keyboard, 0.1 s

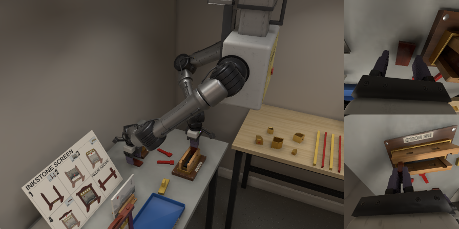R 120 1000 1296, 0 100 0, -43 0 -90, 9. L -202 1075 1269, 0 100 0, 50 0 87, 58. Base. Camera 1114, 0 53 85, 100 0 0

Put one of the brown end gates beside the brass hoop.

R> f6 x9
